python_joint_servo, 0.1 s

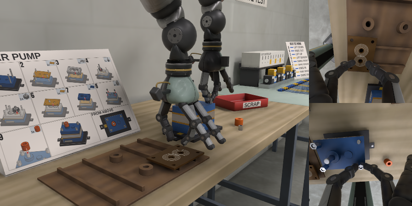R joints 89 14 -119 106 -61 -9 -90, 417 -43 113, 0 0 -100, -1 -100 0, 9, tips 0 -13 145, 23 104 128, 0 13 146, -23 103 128. L joints 80 47 -123 121 -58 -26 -22, 344 230 67, 0 0 -100, 100 -1 0, 23, tips 0 21 145, 23 -103 129, 0 -20 146, -23 -103 129. Torso joints 928. Base. Camera -32 737 287, 65 -73 -21, -75 -66 -1
right.servo_j([1.549, 0.243, -2.080, 1.846, -1.073, -0.158, -1.565])
right.gripper.move(0.009)
right.move_thumb(0.000, -0.013, 0.145)
right.move_index(0.023, 0.104, 0.128)
right.move_middle(0.000, 0.013, 0.146)
right.move_ring(-0.023, 0.103, 0.128)
left.servo_j([1.391, 0.826, -2.139, 2.115, -1.005, -0.460, -0.387])
left.gripper.move(0.023)
left.move_thumb(0.000, 0.021, 0.145)
left.move_index(0.023, -0.103, 0.129)
left.move_middle(0.000, -0.020, 0.146)
left.move_ring(-0.023, -0.103, 0.129)
torso.move(0.928)
base.move(0.000, 0.000, 0.000)

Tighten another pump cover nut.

right.servo_j([1.496, 0.276, -2.008, 1.843, -1.141, -0.193, -1.102])
right.gripper.move(0.000)
right.move_thumb(0.000, -0.009, 0.144)
right.move_middle(0.000, 0.005, 0.143)
right.move_ring(-0.023, 0.103, 0.129)
left.servo_j([1.389, 0.825, -2.139, 2.115, -1.004, -0.462, -0.387])
left.move_ring(-0.023, -0.104, 0.128)
